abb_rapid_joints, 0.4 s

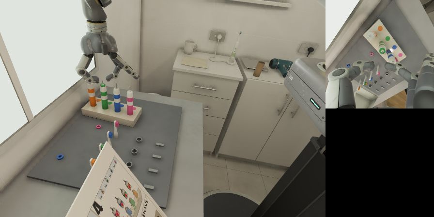R joints -13 65 -43 71 25 72 82, 729 -120 188, 0 1 -100, -73 -69 0, 24, tips 0 -25 158, 30 121 160, 0 22 161, -30 122 159. Torso joints 905. Base. Camera 429 451 523, 9 -81 -58, -98 -18 10
MoveAbsJ [-13.3,64.5,-43.0,71.0,24.9,72.1,82.4], vmax, fine, tool0;
g_MoveTo 23.9;
Set_thumb [0.0,-24.8,157.6];
Set_index [30.3,121.2,160.2];
Set_middle [0.0,22.4,160.5];
Set_ring [-30.3,122.4,159.1];
Set_torso [904.6];
Set_base [0.0,0.0,0.0];

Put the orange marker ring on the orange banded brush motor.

MoveAbsJ [-22.5,57.7,-40.9,82.3,22.6,69.4,78.2], vmax, fine, tool0;
g_MoveTo 24.5;
Set_thumb [0.0,-24.9,157.7];
Set_index [30.3,123.2,157.9];
Set_middle [0.0,22.5,160.4];
Set_ring [-30.3,124.4,157.1];
